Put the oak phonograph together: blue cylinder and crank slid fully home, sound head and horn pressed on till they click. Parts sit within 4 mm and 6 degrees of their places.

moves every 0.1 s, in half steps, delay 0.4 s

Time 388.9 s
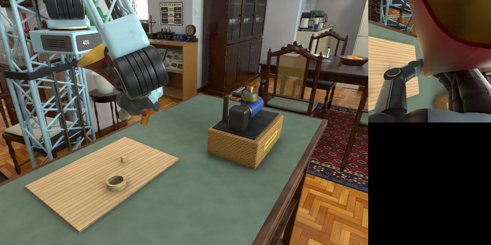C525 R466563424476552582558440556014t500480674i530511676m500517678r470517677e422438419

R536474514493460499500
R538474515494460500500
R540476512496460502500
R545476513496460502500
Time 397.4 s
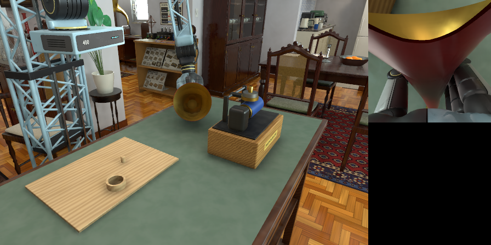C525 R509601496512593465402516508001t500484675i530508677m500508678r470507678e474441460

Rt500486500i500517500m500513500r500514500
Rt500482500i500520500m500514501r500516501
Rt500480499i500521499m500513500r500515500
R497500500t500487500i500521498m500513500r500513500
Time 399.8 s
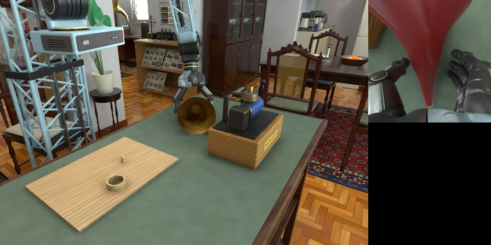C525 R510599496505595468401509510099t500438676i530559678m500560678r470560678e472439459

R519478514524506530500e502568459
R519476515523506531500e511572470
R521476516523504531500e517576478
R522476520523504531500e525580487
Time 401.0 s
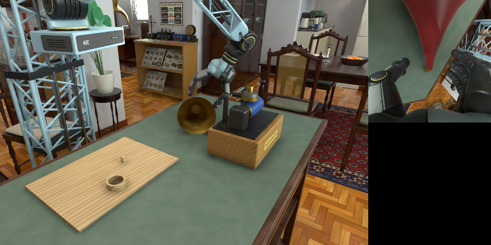C525 R522584506449586511415448511098t500438676i530559678m500560678r470560678e472460447

hold
hold
R491514510t500503500i500496500m500497500r500497500
R484528521501500501500t500506500i500493500m500494500r500493500
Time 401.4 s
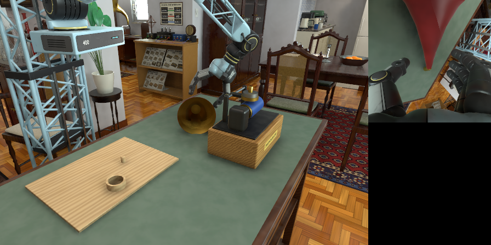C525 R522584506448585512416447511098t500438676i530559678m500560678r470560678e473461447

R477540525502500504500t500510500i500490500m500490500r500490500
R476542524t500510500i500489500m500489500r500488500
R471544520t500508500i500488500m500488500r500488500
R472542513500502500500t500507500i500488500m500488500r500488500
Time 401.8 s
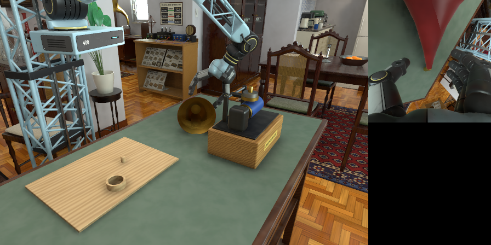C525 R521586507448584512416447511096t500439676i530558678m500559678r470558678e473462447

R475536507t500508500i500488500m500488500r500488500
R480530504t500510500i500488500m500488500r500488500
R486518504t500511500i500488500m500488500r500488500
Rt500512500i500488500m500488500r500488500
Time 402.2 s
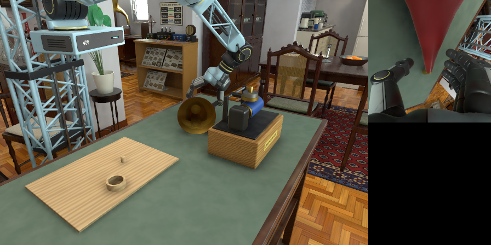C525 R516594512446583512417445510074t500449676i530545678m500546678r470545678e475467448

Rt500512500i500488500m500488500r500488500
Rt500512500i500488500m500488500r500488500
Rt500512500i500501500m500488500r500488500
Rt500512500m500494500r500495500
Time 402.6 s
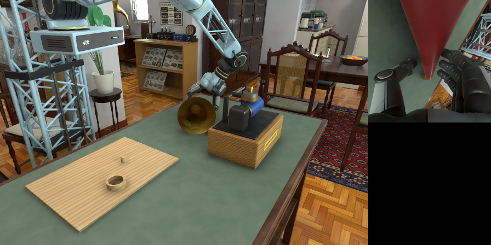C525 R513599513446583513417445511053t500457676i530533678m500534678r470533678e476470448

Rt500501499i500498499m500498499r500499499
Rt500511496i500490498m500492496r500494497
Rt500521491i500483496m500485494r500487495
Rt500530487i500483495m500482493r500484494
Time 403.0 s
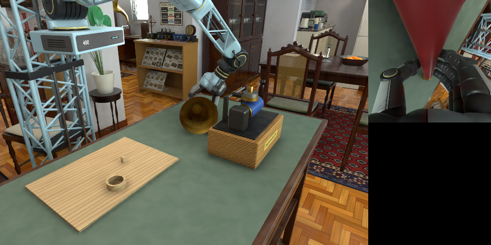C525 R513599513446583513417445511029t500469677i530523678m500521679r470519679e476470448

Ri500485495
hold
hold
hold
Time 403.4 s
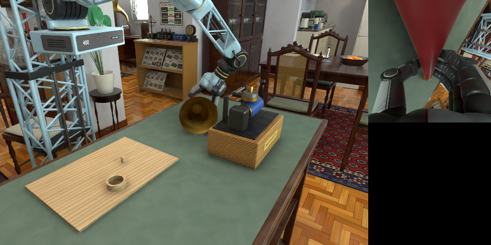C525 R513599513446583513417445511026t500471676i530520678m500520678r470518678e476470448

R499500499
R499498499
hold
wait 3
R497494500e506516503
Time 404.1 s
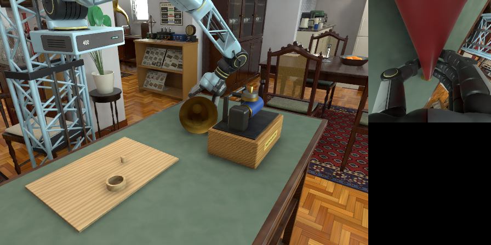C525 R513599513446583513417445511026t500471676i530520678m500520678r470518678e476470448

R497482500e506504503
R499466499e507488504
R499452499e509470505
R497446500e507464507
R497452500e509468508
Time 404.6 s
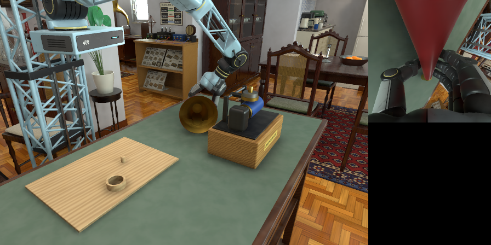C525 R513598513446583513417445511026t500471676i530520678m500520678r470518678e476470448

R497458500e509474508
R497466500e510482507
R497460500e510478507
R499454499e510472507
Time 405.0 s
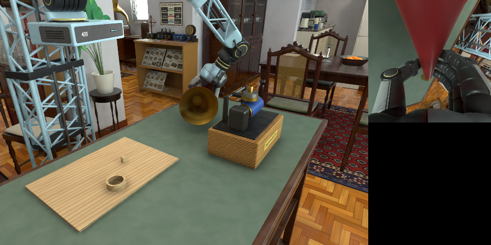C525 R513588513446583513417445511026t500471676i530520678m500520678r470518678e475461447

R499450499e509468508
R497458500e509474508
R497462500e512478508
R497460500e510478507
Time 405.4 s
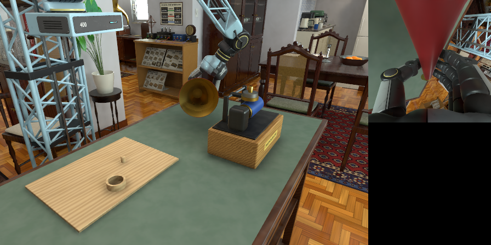C525 R513580513446583513417445511026t500471676i530520678m500520678r470518678e475453447

R497456500e510474507
R497462500e512476508
R499472499e513484509
R499486499
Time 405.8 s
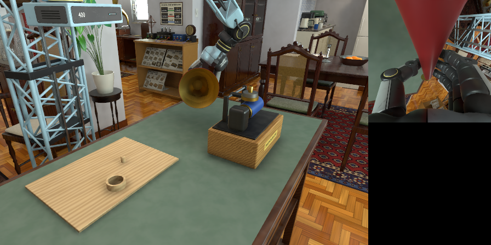C525 R513571513446583513417445511026t500471676i530520678m500520678r470518678e475444447

R497496500
hold
hold
hold
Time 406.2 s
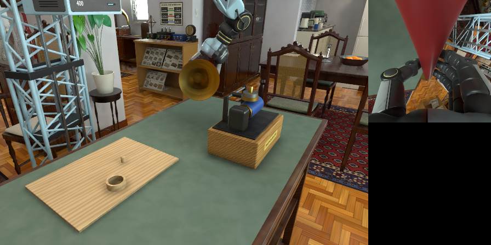C525 R513564513446583513417445511026t500471676i530520678m500520678r470518678e475436447

R508486483494496500500
R519472466487490499500
R533456449479484497500
R538446437474480496500
R546440428471478496500
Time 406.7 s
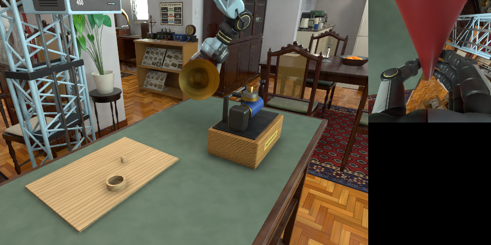C525 R513564513446583513417445511026t500471676i530520678m500520678r470518678e475435447

R545440425470478497500
R547444424470476497500e524480545
R548446422472476499500
R548450419473476497500
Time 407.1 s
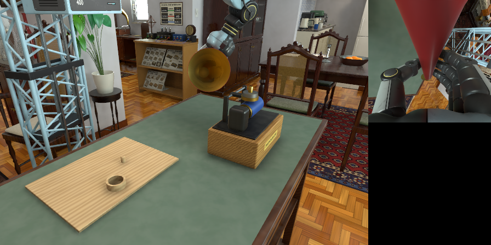C525 R519556503447585497415447509026t500471675i530520678m500520678r470518678e477427453

R549452418471474496500
R551456419471472496500
R549460418473472497500e519504533
R551464416476472497500i500484494e517508526
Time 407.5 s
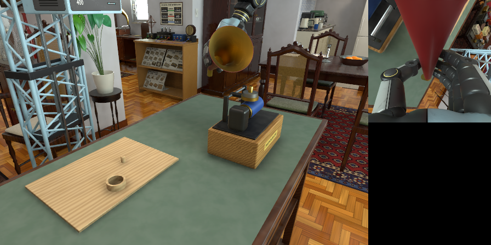C525 R530545487451583473413450506025t500471675i530520678m500520678r470518678e479418460

R552466412476472497500e518514522
R553470413476472497500e518514522
R553474416476470497500e518518519
R551478416476470497500e518522516
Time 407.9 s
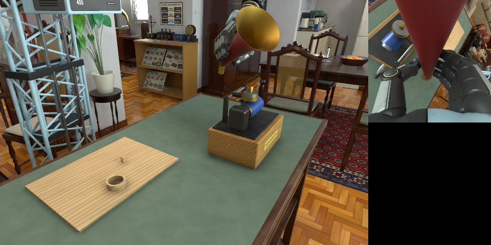C525 R540536470459577451412452499025t500471675i530520678m500520678r470518678e481412466

R547482421479472497500e515524511
R532504443484480497500
R518522468491488498500
R506528487
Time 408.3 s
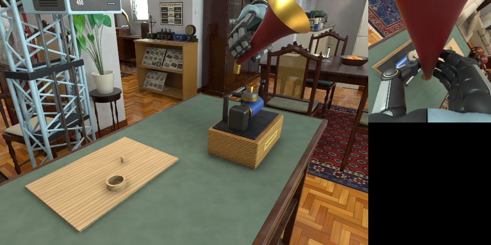C525 R552530452471568433413452489025t500471675i530520678m500520678r470518678e481410469

R501518496
R497508500499498499500
R496502502
hold
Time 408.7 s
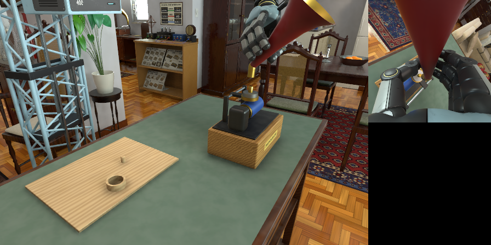C525 R560530439482561423414452482025t500471675i530520678m500520678r470518678e483412470

hold
hold
hold
hold
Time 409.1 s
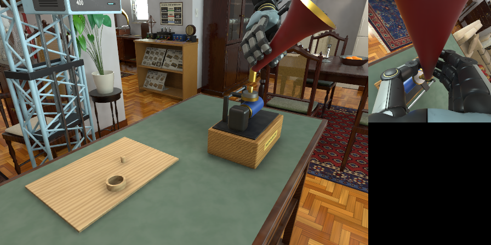C525 R560532439483560422414452481025t500471675i530520678m500520678r470518678e483414470

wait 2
R496502499503496497500
R494504497507492495500
R493504496509488492500
R493504496509486492500
R493504496508488494500
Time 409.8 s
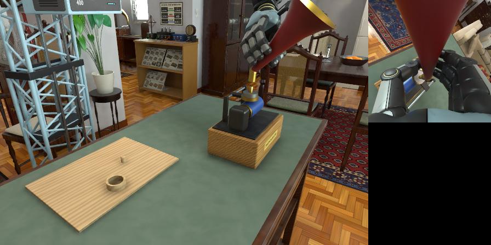C525 R560532439483561422414452481025t500471675i530520678m500520678r470518678e483414470

R493504499508490494500
Re496514483
R496500499503496497500
hold
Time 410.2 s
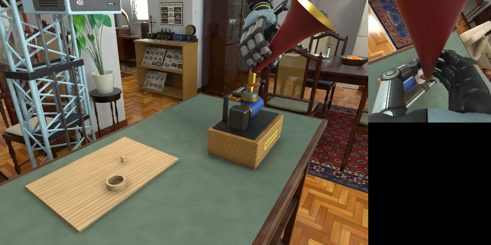C525 R560533438492566425414457471025t500471675i530520678m500520678r470518678e480409467

hold
hold
R496500499
hold
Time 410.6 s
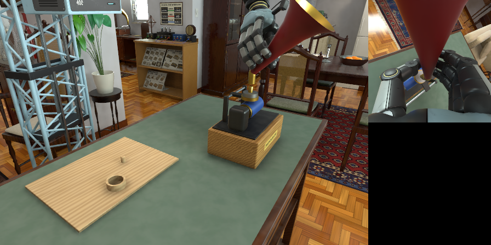C525 R560534438497568427415460466025t500471675i530520678m500520678r470518678e477407464

hold
hold
hold
R494506500
R494510500501498501500
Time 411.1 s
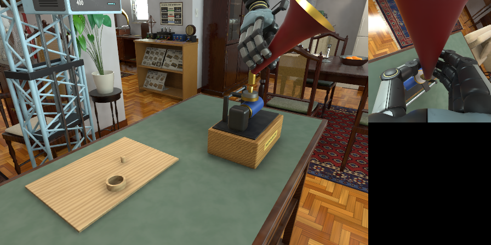C525 R559534438497568427415460466025t500471675i530520678m500520678r470518678e477407464

R494512500
R497510500500500500500
R497512500
R497512500
R496512499e514536496
R496512499
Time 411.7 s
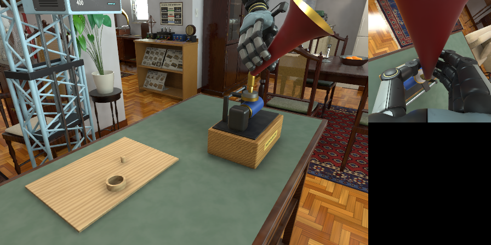C525 R559535438497569427415460465025t500471675i530520678m500520678r470518678e477407464

R497512500
R497510500
R496508502
R497506500
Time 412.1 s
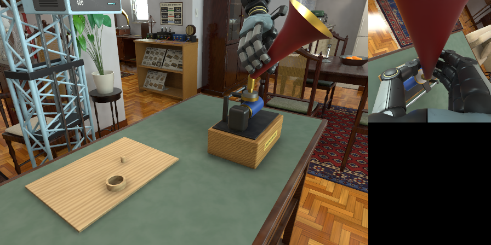C525 R559538438497568427415460466025t500471675i530520678m500520678r470518678e478409464

R497506500
R497508500
R496508502
R494508500
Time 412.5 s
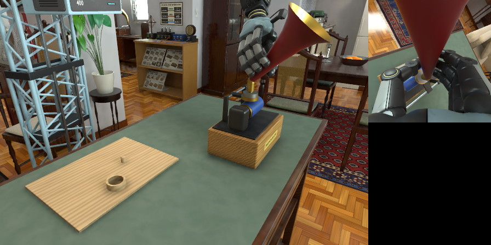C525 R559540438497568427415460466025t500471675i530520678m500520678r470518678e478411463

R494510500
R494512500
R494500500
hold
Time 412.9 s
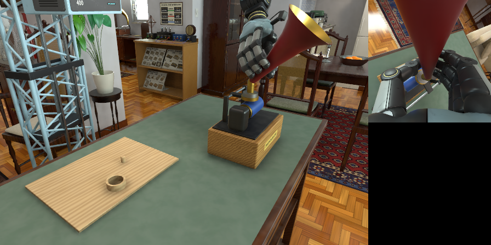C525 R559541438497568427415460466025t500471675i530520678m500520678r470518678e479412463

hold
hold
hold
hold
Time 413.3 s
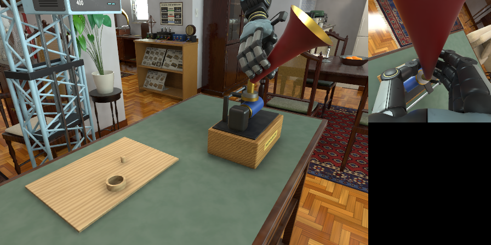C525 R560541438497568427415460466025t500471675i530519678m500520678r470519678e479412464

R493498502
R493496502
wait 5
R494500500t500515495i500492497m500492497r500493497
R497502500t500501500i500499500m500499500r500499500
Rt500499500i500501500m500501500r500501500
hold
Rt500500499i500501500m500501500r500501500
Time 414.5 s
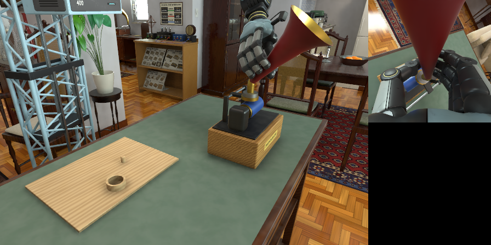C525 R560541438497569427415460466025t500471675i530519678m500519678r470518678e479412464

Rt500499500i500501500m500501500r500501500
Rt500496500i500505500m500505500r500505500
R499498501t500491500i500512500m500512500r500513500
R498488511t500488500i500515500m500515500r500516500
R499476526t500487500i500515500m500515500r500516500
R498462541i500511500m500511499r500511500
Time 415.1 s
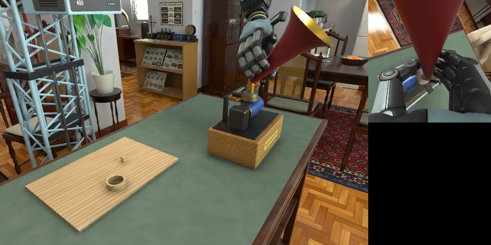C525 R560541438497568427415460466031t500468676i530521678m500522678r470521678e479412464

R499454550t500495500i500507500e508494521
R499448552t500499500m500503500e508492521
R500444551t500501500m500501500e507490522
R500432554t500502500e506482527
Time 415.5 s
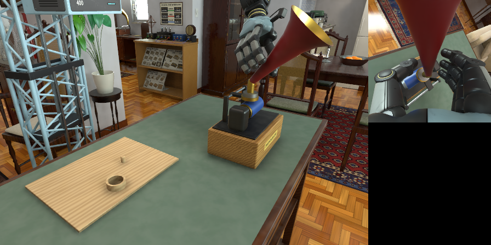C525 R560538441497568427415460466057t500457676i530537678m500537679r470537678e479410465

R499422558e503476530
R499420558e502476531
R499428550e503482527
R499446537
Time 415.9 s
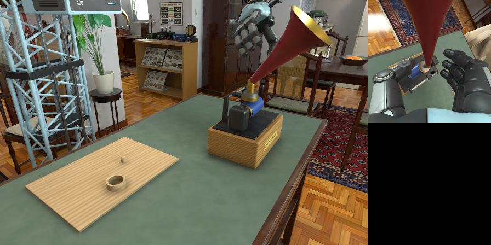C525 R560527452497568427415460466064t500454676i530541678m500542678r470541678e478403469

R498466523
R498484511
hold
hold
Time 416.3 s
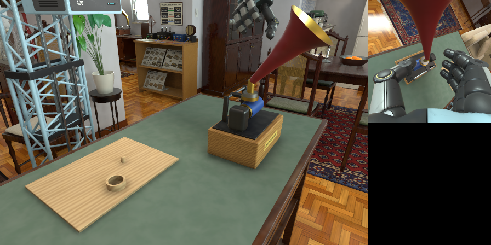C525 R561512463498568427415460466063t500455676i530541678m500542678r470541678e475394475

hold
hold
hold
hold
